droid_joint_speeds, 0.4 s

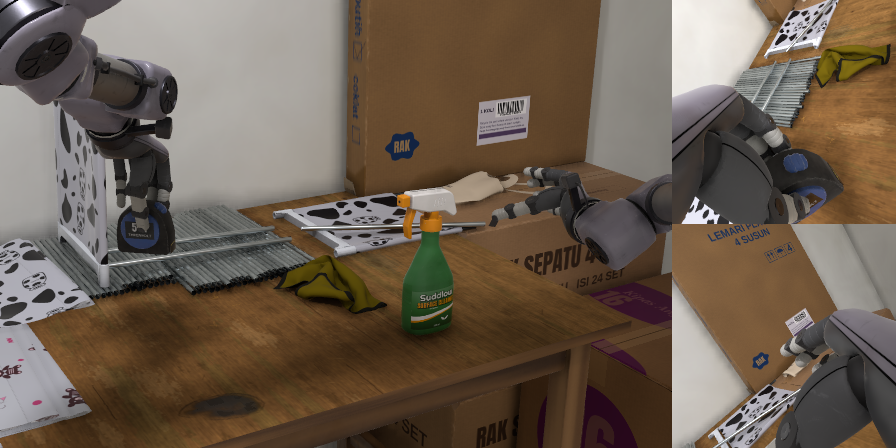R joints -3 -1 69 141 -24 -77, 512 -71 206, 61 75 -26, 79 -56 25, 96, tips 15 -12 123, 26 105 124, 5 106 125, -16 106 122, -40 102 103. L joints -32 50 109 40 -34 4, 344 453 229, 0 0 -100, -98 22 0, 26, tips 16 -24 124, 22 -65 125, 5 -64 125, -12 -63 121, -31 -61 110. Torso joints 674. Base. Camera -887 225 655, 94 -2 -33, -1 -100 1

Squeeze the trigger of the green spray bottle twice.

[0.00, 0.01, 0.01, -0.01, 0.00, 0.01, 0.00, 0.000, 0.000, 0.000, 0.000, 0.000, 0.000, 0.000, 0.000, 0.000, 0.000, 0.000, 0.000, 0.000, 0.000, 0.000, 0.02, -0.03, 0.00, -0.01, -0.02, -0.01, 0.88, 0.000, 0.000, 0.000, 0.000, 0.000, 0.000, 0.000, 0.000, 0.000, 0.000, 0.000, 0.000, 0.000, 0.000, 0.000, 0.000, -0.088, 0.263, -0.313]
